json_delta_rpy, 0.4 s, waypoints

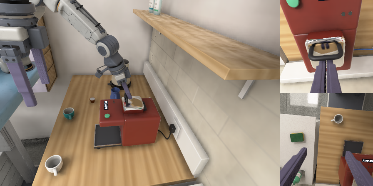R 548 -266 464, 0 0 -100, 0 100 0, 80. L 803 -40 274, 38 0 -92, 0 100 0, 2. Camera 701 -587 666, 22 80 -55, 98 -20 10

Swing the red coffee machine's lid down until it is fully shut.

{"right": {"position": {"x": -0.2, "y": 0.0, "z": 0.3}}, "left": {"position": {"x": 0.2, "y": -0.1, "z": 4.3}, "rotation": {"roll": 0.0, "pitch": 0.0, "yaw": 0.2}, "grip": 0.07}}
